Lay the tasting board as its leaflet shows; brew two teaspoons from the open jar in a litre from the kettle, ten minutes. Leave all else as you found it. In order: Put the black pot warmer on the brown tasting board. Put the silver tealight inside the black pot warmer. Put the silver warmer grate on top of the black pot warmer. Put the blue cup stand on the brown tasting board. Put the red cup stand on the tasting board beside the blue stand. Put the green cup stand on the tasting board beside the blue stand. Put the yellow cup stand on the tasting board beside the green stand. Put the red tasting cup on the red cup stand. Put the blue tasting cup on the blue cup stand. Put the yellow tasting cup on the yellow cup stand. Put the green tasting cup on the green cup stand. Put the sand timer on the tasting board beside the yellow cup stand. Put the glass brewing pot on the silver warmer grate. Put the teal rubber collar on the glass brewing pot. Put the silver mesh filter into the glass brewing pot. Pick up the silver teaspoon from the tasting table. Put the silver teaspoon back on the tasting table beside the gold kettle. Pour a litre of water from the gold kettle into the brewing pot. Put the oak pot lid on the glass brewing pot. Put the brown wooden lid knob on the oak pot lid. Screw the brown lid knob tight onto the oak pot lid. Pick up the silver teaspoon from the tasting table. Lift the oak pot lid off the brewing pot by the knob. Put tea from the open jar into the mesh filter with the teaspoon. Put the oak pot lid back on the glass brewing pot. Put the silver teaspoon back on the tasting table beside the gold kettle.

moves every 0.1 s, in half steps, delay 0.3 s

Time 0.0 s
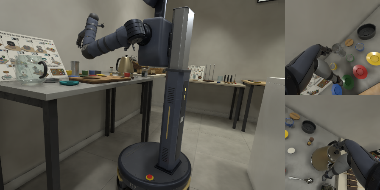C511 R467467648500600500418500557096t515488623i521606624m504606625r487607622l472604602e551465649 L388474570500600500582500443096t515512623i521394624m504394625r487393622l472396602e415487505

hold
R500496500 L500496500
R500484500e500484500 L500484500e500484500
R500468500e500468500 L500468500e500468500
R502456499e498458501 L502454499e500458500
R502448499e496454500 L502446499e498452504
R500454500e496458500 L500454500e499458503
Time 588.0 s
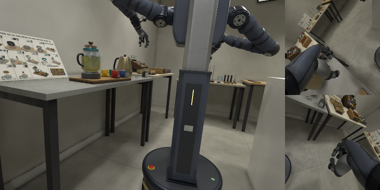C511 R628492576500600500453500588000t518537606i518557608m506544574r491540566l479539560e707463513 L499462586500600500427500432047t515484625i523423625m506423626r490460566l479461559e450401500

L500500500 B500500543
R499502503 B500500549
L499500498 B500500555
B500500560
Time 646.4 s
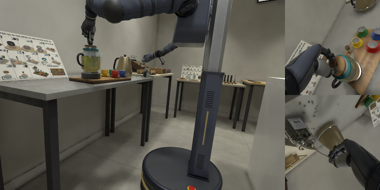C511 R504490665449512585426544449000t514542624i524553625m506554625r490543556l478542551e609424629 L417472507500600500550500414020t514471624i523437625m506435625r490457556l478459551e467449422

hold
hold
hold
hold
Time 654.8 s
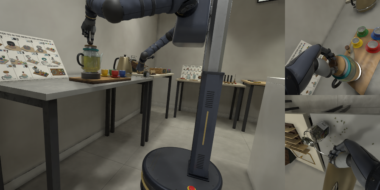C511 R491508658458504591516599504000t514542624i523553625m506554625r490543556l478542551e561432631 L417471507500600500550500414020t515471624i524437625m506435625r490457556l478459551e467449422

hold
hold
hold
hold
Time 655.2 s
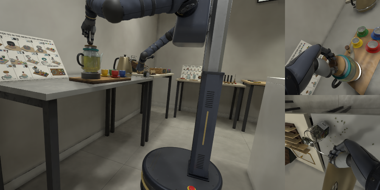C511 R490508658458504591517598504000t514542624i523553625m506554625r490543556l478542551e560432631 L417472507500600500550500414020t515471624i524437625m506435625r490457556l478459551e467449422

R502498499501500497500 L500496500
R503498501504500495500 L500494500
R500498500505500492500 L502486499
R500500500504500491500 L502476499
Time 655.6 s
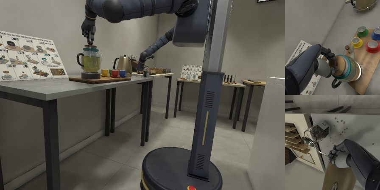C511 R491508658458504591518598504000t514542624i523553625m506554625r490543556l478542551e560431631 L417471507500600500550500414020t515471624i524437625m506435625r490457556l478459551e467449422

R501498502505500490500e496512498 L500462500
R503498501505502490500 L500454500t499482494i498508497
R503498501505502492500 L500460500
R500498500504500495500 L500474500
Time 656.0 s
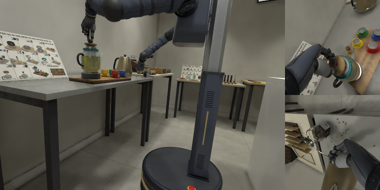C511 R491508658458503591524597508000t514542624i523553625m506554625r490543556l478542551e558433631 L417466507500600500550500414020t515471624i524437625m506435625r490457556l478459551e466447423

Rt502516494m500492496
hold
hold
Lt502481494
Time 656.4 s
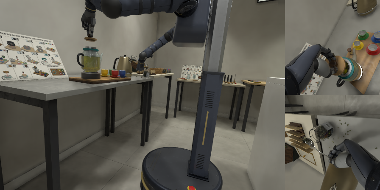C511 R491507658459503591528595510000t514542624i523553625m506554625r490543556l478542551e557433630 L417460507500600500550500414020t514471624i523437625m506435625r490457556l478459551e465444424

hold
hold
hold
L502498499
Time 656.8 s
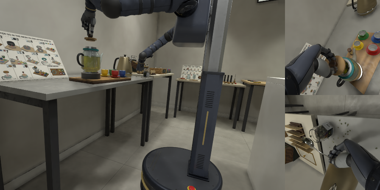C511 R491507658459503591528595510000t514542624i523553625m506554625r490543556l478542551e557433630 L417460507500600500550500414020t514471624i523437625m506435625r490457556l478459551e465444424

R500498500 L501498497
R500492500500498500500 L499498487
R501482497500496500500 L497500469500498500500
R500472486498492501500 L495502444500494500500
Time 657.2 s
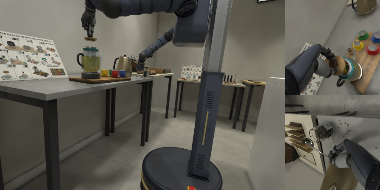C511 R491507658459503591528595510000t514542624i523553625m506554625r490543556l478542551e557433630 L417460507500600500550500414020t514471624i523437625m506435625r490457556l478459551e465444424

R498464471498488501500 L493502424500494500500
R495462454501484502500 L491500414500494500500
R491464437501482502500 L490502412502492499500
R490464431498482501500 L490502412500492500500
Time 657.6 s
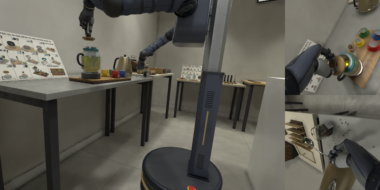C511 R490502655453504588527596510000t514542624i523553625m506554625r490543556l478542551e561430632 L416461496500600500553500415020t514471624i523437625m506435625r490457556l478459551e468445415

R490462428498480501500 L490502412500492500500
R490462428501480502500 L490502412500492500500
R490464428501480502500 L490502412499492498500
R487466428498480501500 L490502412499492498500
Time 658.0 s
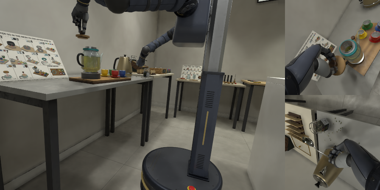C511 R488495642443504582525596513000t514542624i523553625m506554625r490543556l478542551e563429632 L414461479500600500557501418020t514471624i523437625m506435625r490457556l478459551e473444405

R483468428498482501500e476486496 L488502410500492500500
R482472426498482501500 L490502412500492500500e537482453
R481474425498482501500i499493498 L490502412500492500500
R479476426501482502500 L490502412500492500500
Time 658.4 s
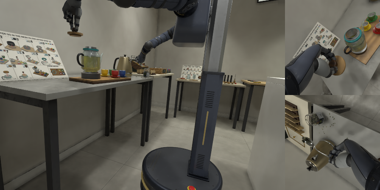C511 R485487625431504572522596516000t514542624i523553625m506554625r490543556l478542551e562427632 L412462460500600500562500422020t514471624i523437625m506435625r490457556l478459551e481443394

R477476427501482502500 L491502414500492500500
R475478426500484500500 L490502417498492501500
R472482425500484500500 L491500423498492501500
R472484425500484500500 L494502442
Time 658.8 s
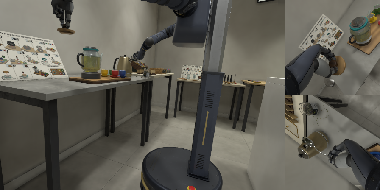C511 R480481606420503560518597519000t514542624i524553625m506554625r490543556l478542551e551425629 L409462438500600501568501426020t514471624i523437625m506435625r490457556l478459551e490438383

R473486427500486500500 L495500465500498500500
R470486427500486500500e439492467 L498500485499498498500
R469488428500484500500
R469488428500484500500
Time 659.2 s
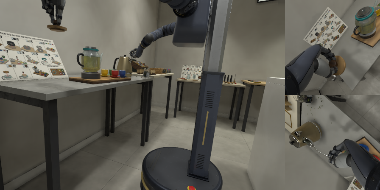C511 R474477589414503551516597520000t514542624i524553625m506554625r490543556l478542551e539425623 L408463425499600500570501429020t514471624i523437625m506435625r490457556l478459551e494436379

R470488427500486500500
R469488425500486500500
R469488425500484500500
R470488427500484500500
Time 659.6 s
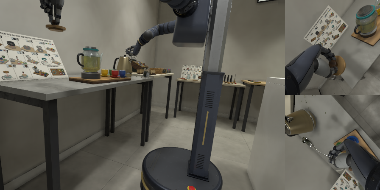C511 R467474572409504541514597522000t514542624i524553625m506554625r490543556l478542551e527424615 L407463424500600500571500429020t514471624i523437625m506435625r490457556l478459551e494436380

R469488428500484500500
R469488428500484500500i498492496
R468488426501486502500
R468490426500484500500
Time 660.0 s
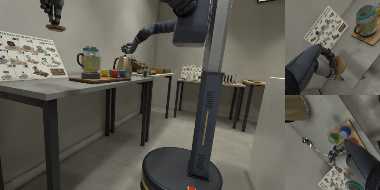C511 R461472558405504531511597523000t514542624i524553625m506554625r490543556l478542551e519424607 L407463424500600500571500429020t514471624i523437625m506435625r490457556l478459551e494436380

R468492426500484500500
R467494429500484500500
R467496429500484500500
R466496427498486501500
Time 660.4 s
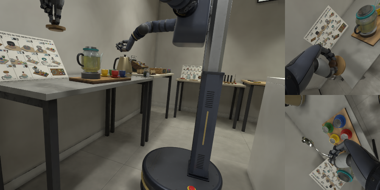C511 R452469539402503519508597525000t514542624i524553625m506554625r490543556l478542551e509423594 L407463424500600500571500429020t514471624i523437625m506435625r490457556l478459551e494436380

R463498426498488501500
R463500426500488500500
R464502428497486499500
R462502429497486499500
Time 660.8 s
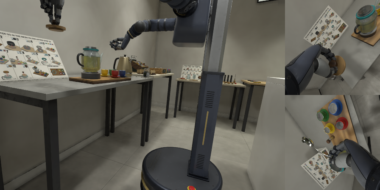C511 R444469522400503509505597525000t514542624i524553625m506554625r490543556l478542551e503424582 L407463424500600500571500429020t514471624i523437625m506435625r490457556l478459551e494436380

R461502430498488501500e488532451
R461504430498488501500e493556455
R462508429499488498500e497560454
R462506432500488500500e500558448
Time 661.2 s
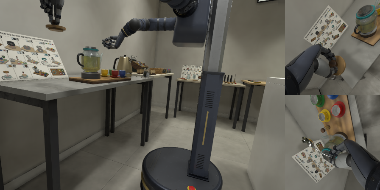C511 R436469505400503499503597524000t514542624i524553625m506554625r490543556l478542551e499428570 L407463424500600500571500429020t514471624i523437625m506435625r490457556l478459551e494436380

R464506435498488501500e502550447
R470506445498490501500e502530454
R476504458498492501500t503516494
R486502474500494500500
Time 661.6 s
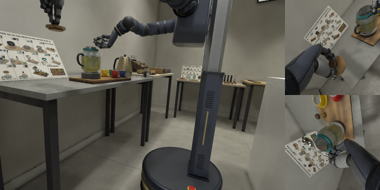C511 R427471490400504491501597523000t514542624i524553625m506554625r490543556l478542551e499440559 L407463424500600500571500429020t514471624i523437625m506435625r490457556l478459551e494436380

R493500485500496500500
R496500493
hold
hold
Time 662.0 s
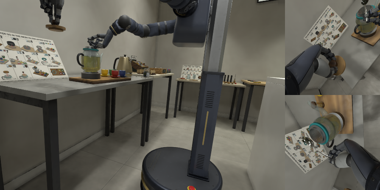C511 R423472483401504487500597523000t514542624i524553625m506554625r490543556l478542551e499441553 L407463424500600500571500429020t514471624i523437625m506435625r490457556l478459551e494436380

hold
hold
hold
L501498502
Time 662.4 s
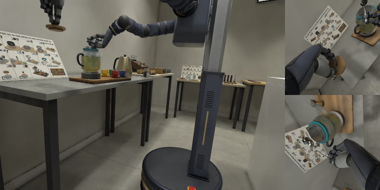C511 R423472482401503486500597523000t514542624i524553625m506554625r490543556l478542551e499441552 L407463424500600500571500429020t514471624i523437625m506435625r490457556l478459551e494436380

hold
hold
hold
R501498502497500499500
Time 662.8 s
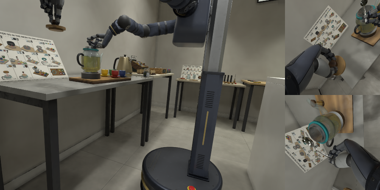C511 R423472482401503486500597523000t514542624i524553625m506554625r490543556l478542551e499441552 L407463424500600500571500429020t514471624i523437625m506435625r490457556l478459551e494436380

R498494501492500498500
R498490501482500497500
R500484500476500496500
R501482502473500495500
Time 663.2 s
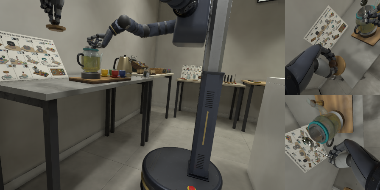C511 R423471482401504486501598521000t514542624i524553625m506554625r490543556l478542551e499441553 L407463424500600500571500429020t514471624i523437625m506435625r490457556l478459551e494436380

R501482502471500495500
R501482502471500495500e502496529
R500480504471500495500e499486529
R499480506471500495500e500478533
